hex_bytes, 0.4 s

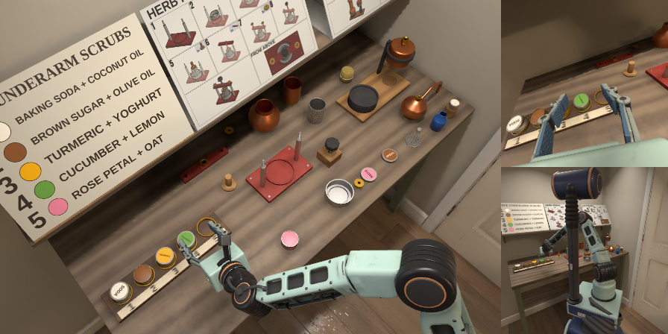R -137 1053 442, -50 51 70, 82 0 58, 77. Base. Camera 1174, 0 85 53, 100 0 0

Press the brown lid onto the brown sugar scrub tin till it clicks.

798CBB7987107E289A70E800800800
